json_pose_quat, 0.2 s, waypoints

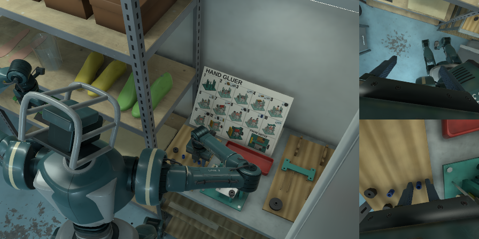R 353 -338 23, 0 0 -100, -35 -94 0, 32. L 229 221 432, 0 0 -100, -34 -94 0, 110. Base. Camera -504 -402 1421, 61 10 -79, 14 -99 -2
{"right": {"position": [0.353, -0.338, 0.023], "rotation": [0.001, 0.984, -0.179, 0.002], "gripper": 0.032}, "left": {"position": [0.229, 0.221, 0.432], "rotation": [0.000, -0.985, 0.173, 0.001], "gripper": 0.110}, "base": [0.000, 0.000, 0.000]}

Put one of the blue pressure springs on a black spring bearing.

{"right": {"gripper": 0.029}}
